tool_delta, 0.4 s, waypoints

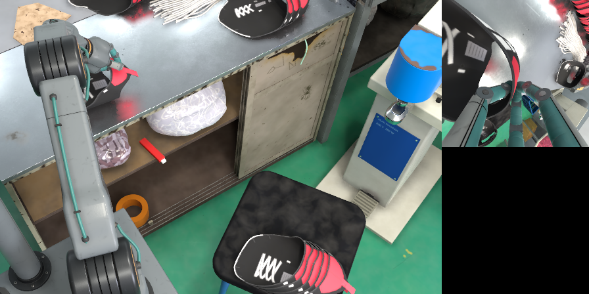R -250 1217 1055, 39 82 42, 81 -53 27, 0, tips 0 -9 148, 5 5 148, -4 5 147. Camera 2103, 3 84 54, 100 -3 0

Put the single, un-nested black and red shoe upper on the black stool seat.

R489558468500499501548t500534475i464478461m534478463
